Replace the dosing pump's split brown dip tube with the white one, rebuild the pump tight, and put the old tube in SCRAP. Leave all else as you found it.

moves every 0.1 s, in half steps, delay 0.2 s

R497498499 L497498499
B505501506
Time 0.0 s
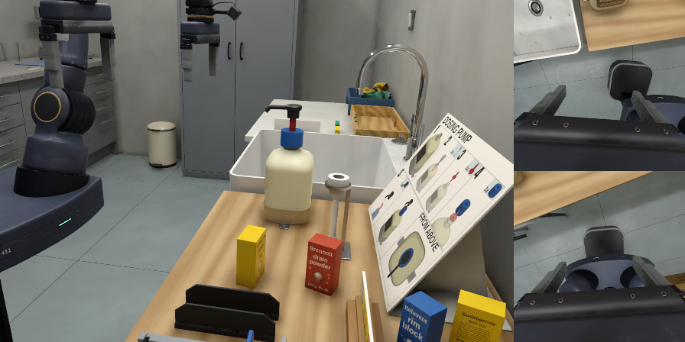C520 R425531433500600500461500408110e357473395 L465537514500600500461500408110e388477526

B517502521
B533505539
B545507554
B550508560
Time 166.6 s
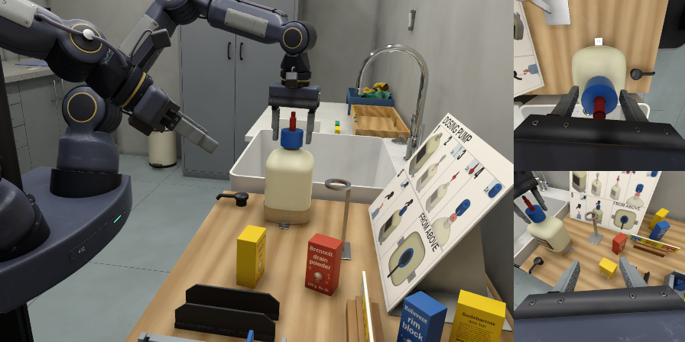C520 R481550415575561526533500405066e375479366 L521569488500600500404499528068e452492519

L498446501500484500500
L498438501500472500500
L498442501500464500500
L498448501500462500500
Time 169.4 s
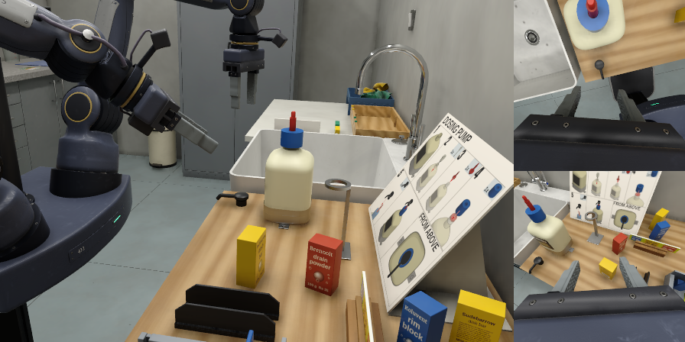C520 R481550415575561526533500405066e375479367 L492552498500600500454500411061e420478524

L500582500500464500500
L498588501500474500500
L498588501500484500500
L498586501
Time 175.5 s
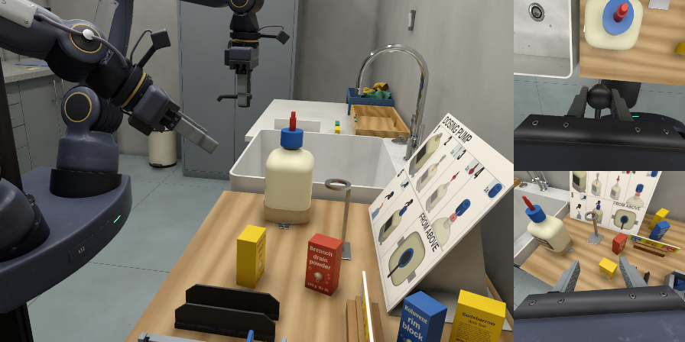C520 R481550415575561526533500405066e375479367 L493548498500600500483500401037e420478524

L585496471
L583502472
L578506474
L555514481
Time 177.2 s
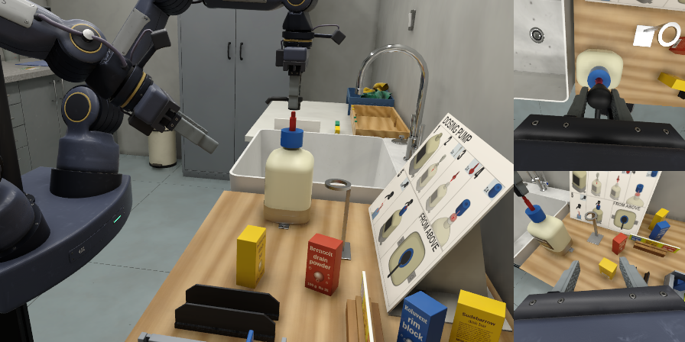C520 R481550415575561526533500405066e375479366 L521548487500600500483500402037e447487513

L498506501
L498506501
L497506499
L497506499
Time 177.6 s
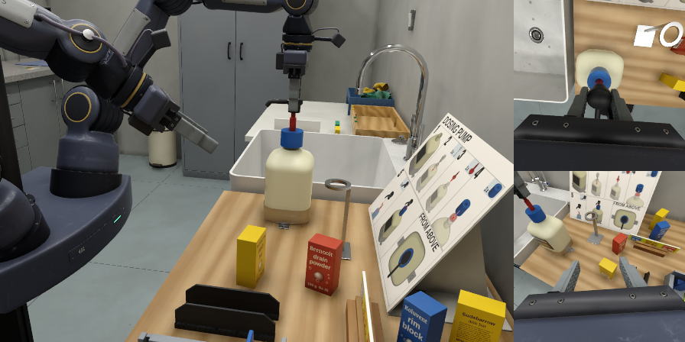C520 R481550415575561526533500405066e375479366 L522550488500600500483500401037e447487513

L498504501
L498502501
hold
hold
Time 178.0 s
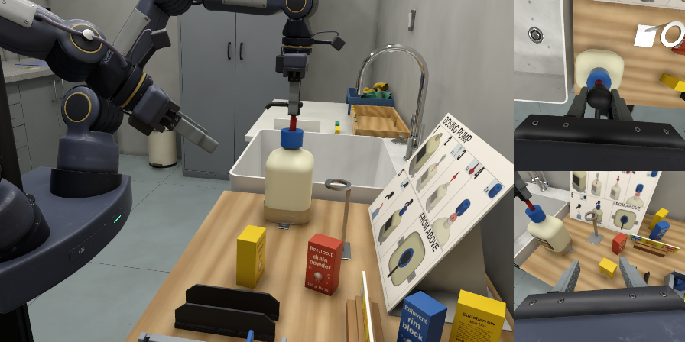C520 R481550415575561526533500405066e375479366 L522551488500600500483500401037e447487513

hold
L496500500
L496504500
L498504501
L498504501
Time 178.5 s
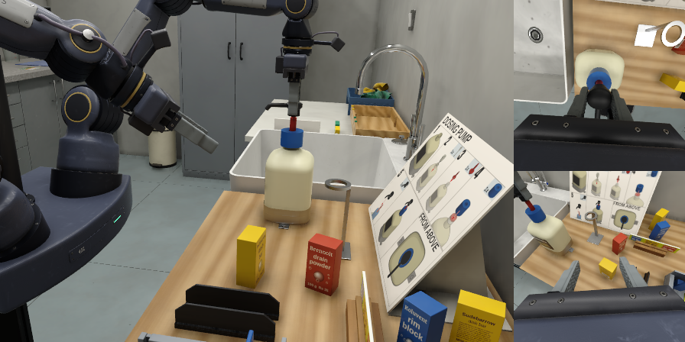C520 R481550415575561526533500405066e375479366 L521552487500600500483500401037e447487513

L498506501
L498506501
hold
hold
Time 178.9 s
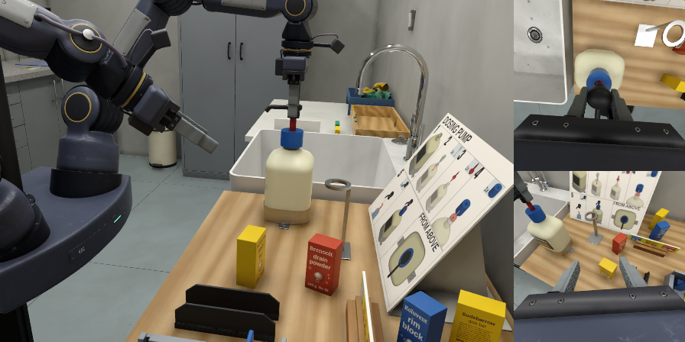C520 R481550415575561526533500405066e375479366 L521553488500600500483500402037e447487513

hold
L498504501
L498506501
L498508501
hold
L498510501
L498512501
hold
hold
L498514501
L498516501
L498518501
L498520501
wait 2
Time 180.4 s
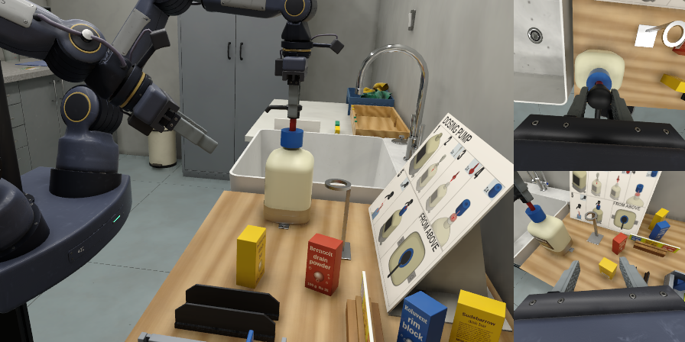C520 R481550415575561526533500405066e375479367 L521553488501600500483500401037e447487513

L498516501
L498512501
L498508501
L498504501
L498500501
L498498501
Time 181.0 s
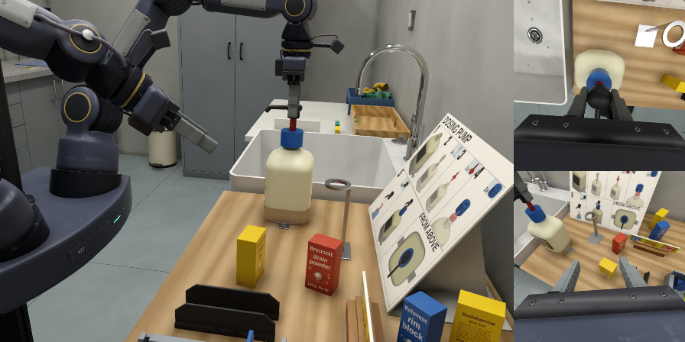C520 R481550415575561526533500405066e375479367 L521553488501600500483500401037e447487513

L498496501
hold
L498494501
hold
L498492501
hold
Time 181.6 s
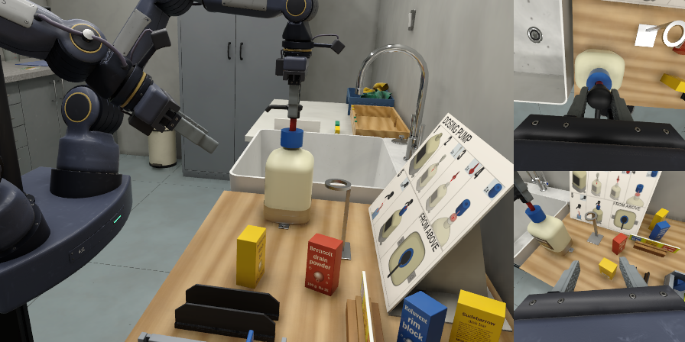C520 R481550415575561526533500405066e375480366 L522553488500600500483500402037e448487513

hold
L497500499
hold
hold
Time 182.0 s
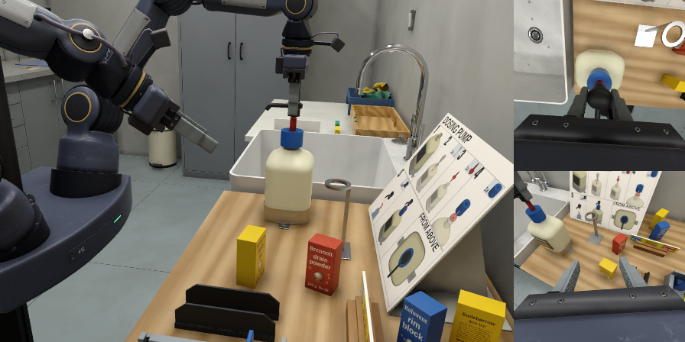C520 R481550415575561526533500405066e375479366 L522552488500600500483500401037e447487513

L498494501
L496490501
L496484500
L497482499
L497482499
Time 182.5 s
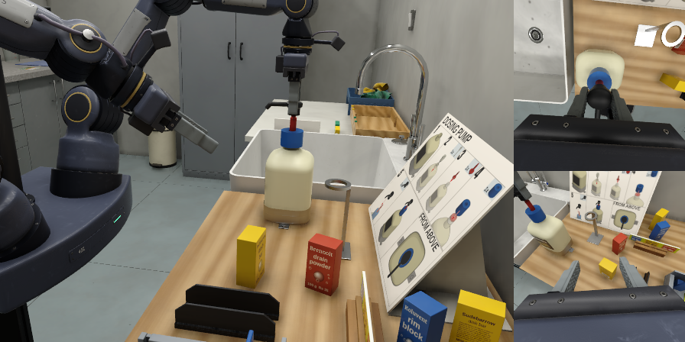C520 R481550415575561526533500405066e375479366 L521551488500600500483500402037e447487513

L498484501
L496486501
L498490501
hold
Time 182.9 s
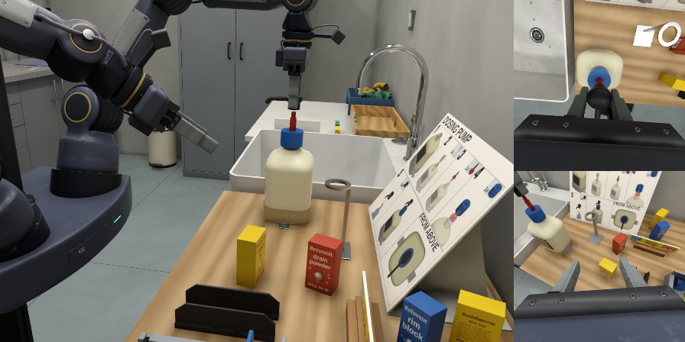C520 R481550415575561526533500405066e375479366 L521548488500600500483500402037e447487513

L498498501
hold
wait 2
L498504501
L497506499
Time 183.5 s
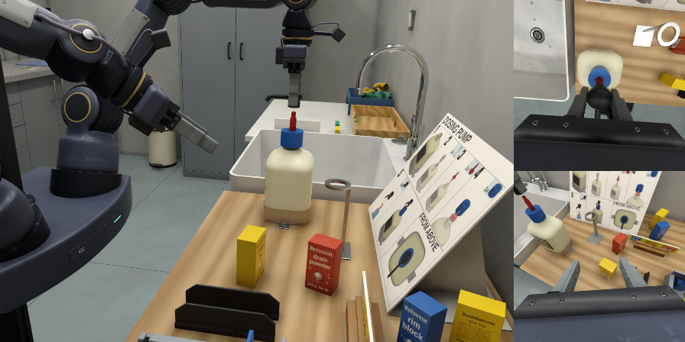C520 R481550415575561526533500405066e375479366 L521547488500600500483500402037e447487512

L497508499
L497508499
L498508501
L498508501
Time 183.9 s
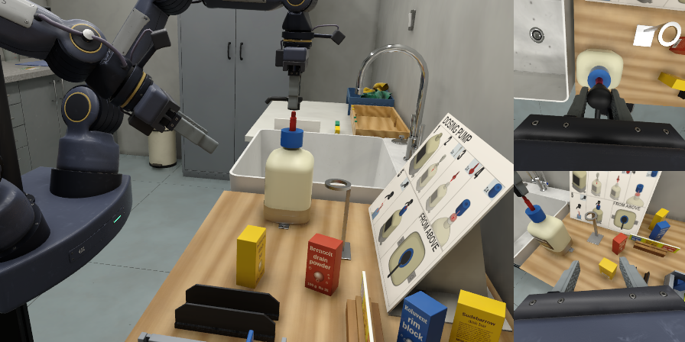C520 R481550415575561526533500405066e375479366 L521548488500600500483500402037e447487513

L498508501
L498508501
L498508501
L497508499
